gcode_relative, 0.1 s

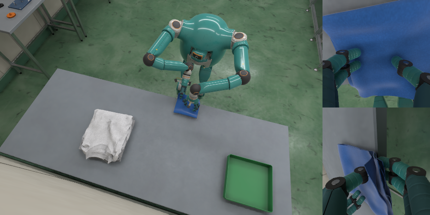R 460 -59 14, 71 0 -71, -71 0 -71, 2, tips 0 -10 144, 12 10 145, -12 9 145. L 529 27 20, 0 1 -100, -23 -97 -1, 50, tips 0 34 146, 12 -33 147, -12 -33 147. Base. Camera 1215 -7 1218, -45 -13 -88, -29 96 1

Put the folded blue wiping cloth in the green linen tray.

T1 G91 G1 X0.0 Y0.0 Z0.0 A0.0 B0.0 C0.0 S0.0
T2 G91 G1 X-0.2 Y1.0 Z4.5 A-0.6 B-0.1 C0.7 S50.2
T2 M100 (thumb) 0.0 0.7 -1.1
